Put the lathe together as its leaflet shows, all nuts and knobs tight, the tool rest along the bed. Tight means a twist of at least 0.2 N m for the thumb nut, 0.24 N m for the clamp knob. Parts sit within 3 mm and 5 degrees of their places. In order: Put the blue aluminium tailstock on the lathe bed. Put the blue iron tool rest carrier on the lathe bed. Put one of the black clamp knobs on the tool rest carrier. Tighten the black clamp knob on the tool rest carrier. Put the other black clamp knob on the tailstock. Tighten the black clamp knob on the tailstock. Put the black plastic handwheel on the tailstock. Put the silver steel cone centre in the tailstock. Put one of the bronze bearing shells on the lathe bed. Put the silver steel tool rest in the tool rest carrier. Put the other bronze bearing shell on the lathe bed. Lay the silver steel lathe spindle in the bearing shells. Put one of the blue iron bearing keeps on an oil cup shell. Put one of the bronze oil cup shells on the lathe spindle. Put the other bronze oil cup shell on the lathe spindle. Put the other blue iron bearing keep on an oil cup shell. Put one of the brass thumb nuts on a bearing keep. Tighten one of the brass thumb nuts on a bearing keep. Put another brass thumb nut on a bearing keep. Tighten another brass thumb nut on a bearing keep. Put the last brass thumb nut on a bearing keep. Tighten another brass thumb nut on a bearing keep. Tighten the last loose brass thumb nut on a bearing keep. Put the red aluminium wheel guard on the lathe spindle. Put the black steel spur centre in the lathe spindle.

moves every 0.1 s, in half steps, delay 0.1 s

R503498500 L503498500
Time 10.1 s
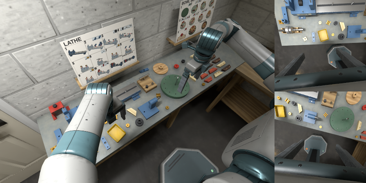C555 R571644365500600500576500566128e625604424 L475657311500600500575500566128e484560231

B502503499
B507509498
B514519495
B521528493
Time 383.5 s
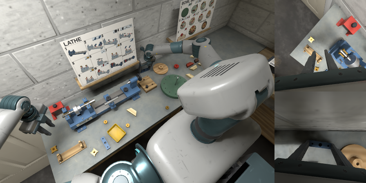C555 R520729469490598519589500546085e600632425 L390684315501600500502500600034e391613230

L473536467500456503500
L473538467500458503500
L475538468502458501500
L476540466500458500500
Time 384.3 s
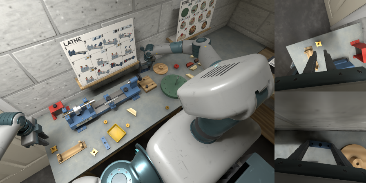C555 R520729469490598519589500546085e600632425 L381698305500600500454500589028e393617221

L487576478500478500500e499514504
L490588484
L495586493
L500570497502498501500
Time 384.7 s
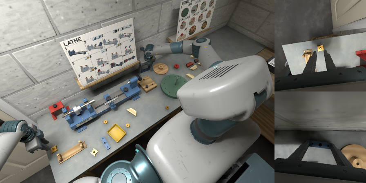C555 R520729469490598519589500546085e600632425 L379711301501600500443500582028e394619220

L503552500
L503530497
hold
hold
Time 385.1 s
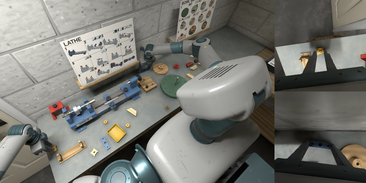C555 R520729469490598519589500546085e601632425 L379719301500600500442500582028e393622222

hold
hold
L503502500500500500503
L501506498500500500496
L501514498
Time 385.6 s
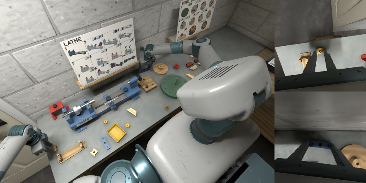C555 R520729469490598519589500546085e601632425 L379720301500600500443500582029e393622222

L503520500
L503524500
L504524501499500502497
L503518500499500502507
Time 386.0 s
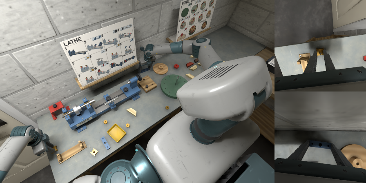C555 R520729469490598519589500546085e601632425 L379723301500600500443500582021e393623223

L502512501
hold
hold
hold
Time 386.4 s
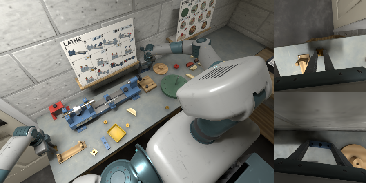C555 R520729469490598519589500546085e601632425 L379726302500600500443500582021e393624224

hold
hold
hold
L503498500502500501478
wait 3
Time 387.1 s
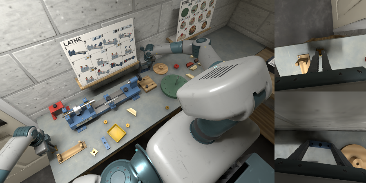C555 R520729469490598519589500546085e601632425 L379726302499600500443500582011e393624224

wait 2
L501478498
L501456498
L503422500500502500500
L506400505500506500500
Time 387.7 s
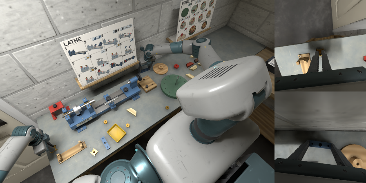C555 R520729469490598519589500546085e601632425 L379722302499600500443499582011e393624223

L508396512498518499500e497468500
L510406519498530499500
L512416526498538499500
L515422531500542500500
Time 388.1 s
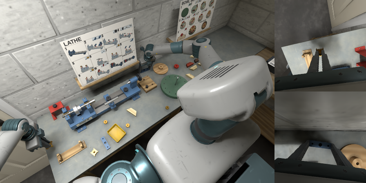C555 R520729469490598519589500546085e601632425 L380706304500600500452500588011e393619221

L517422533500544500500
L521422531500546500500
L521422531500546500500
L521424534500546500500
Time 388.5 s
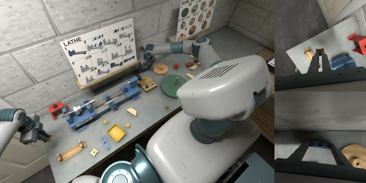C555 R520729469490598519589500546085e601632425 L382694309500600500475500597011e392616224

L521432534500544500500
L521442537500544500500
L520454535500544500500
L521462534500546500500
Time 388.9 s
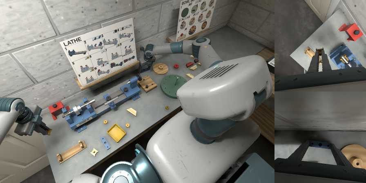C555 R520729469490598519589500546085e601632425 L385684315500600500501500600011e391613229

L520470533500544500500e492488540
L520474533500544500500
L520478535500544500500
L521478539500546500500
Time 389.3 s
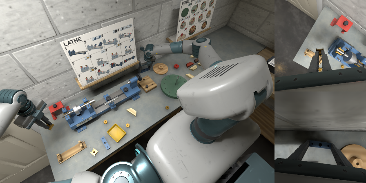C555 R520729469490598519589500546085e601632425 L388679321500600500526500597011e390612234

L521480539500546500500
L520480538500544500500
L521480537500544500500
L521480537502544501500
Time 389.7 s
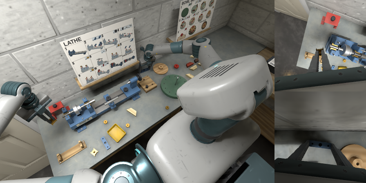C555 R520729469490598519589500546085e600632425 L391676327500600500550500587011e389611241

L521480537502544501500
L523484538502544501500e499488544
L531490547500544500500
L538502557500542500500
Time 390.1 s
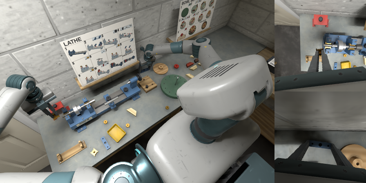C555 R520729469490598519589500546085e601632425 L394673334500600500570500571011e389610247

L538526554500532500500
L531550540500522500500
L520556520
L509546505
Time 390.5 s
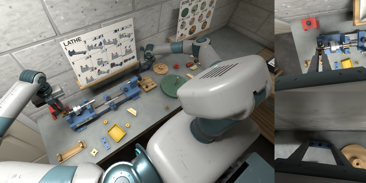C555 R520729469490598519589500546085e601632425 L400678342500600500582500557011e389610257

L504528498
hold
hold
hold
